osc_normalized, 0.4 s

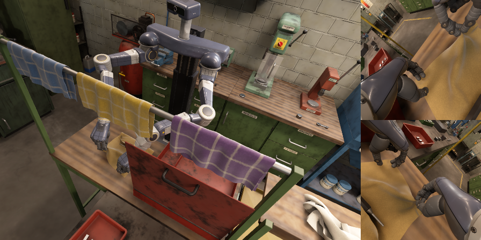R 668 -82 51, 3 1 -100, 95 31 3, 0, tips 17 45 121, 23 57 125, 6 54 124, -10 43 56, -22 42 51. L 696 76 20, 2 -1 -100, -90 43 -2, 25, tips 15 -27 124, 24 -67 125, 6 -66 125, -10 -41 63, -21 -40 58. Base. Camera 1132 448 873, -71 -24 -66, -44 89 15

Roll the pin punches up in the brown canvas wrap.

[0.000, 0.000, 0.000, 0.000, 0.000, 0.000, 1.00, 0.000, 0.000, 0.000, 0.000, 0.000, 0.000, 0.000, 0.000, 0.000, 0.000, 0.000, 0.000, 0.000, 0.000, 0.000, -0.035, 0.029, 0.018, 0.005, 0.006, 0.136, 0.11, -0.001, 0.046, 0.002, 0.000, -0.050, 0.001, 0.000, -0.049, 0.000, 0.000, 0.000, 0.008, 0.000, 0.000, 0.000, 0.000, 0.000, 0.000]
